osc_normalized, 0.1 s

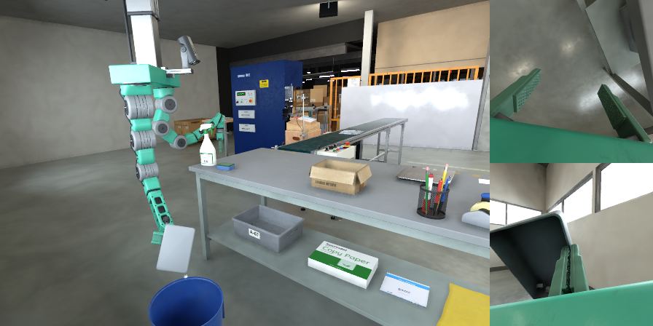R 185 -666 601, 17 -87 45, -97 -6 24, 2. L 321 494 711, 0 0 -100, 0 -100 0, 104. Base. Camera 496 -1540 1102, 0 97 -24, 100 -1 -4

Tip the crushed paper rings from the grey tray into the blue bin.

[-0.007, 0.037, -0.018, -0.087, -0.016, -0.003, 1.00, 0.000, 0.000, 0.000, 0.000, 0.000, 0.000, -1.00, 0.000, 0.000, 0.000]
